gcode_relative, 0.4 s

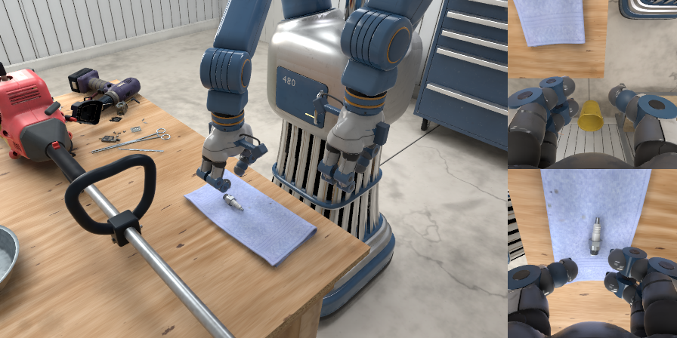R 547 152 78, 1 1 -100, 100 5 1, 28, tips 0 -26 108, 15 25 109, -15 24 110. L 459 366 166, 0 0 -100, -100 -5 0, 34, tips 0 29 116, 15 -27 118, -15 -27 118. Camera 939 651 556, -54 -60 -59, -74 67 1

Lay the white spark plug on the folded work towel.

T1 G91 G1 X-34.9 Y-47.1 Z53.8 A-0.2 B0.2 C0.0 S28.4
T2 G91 G1 X0.0 Y0.0 Z0.0 A0.0 B0.0 C0.0 S34.3
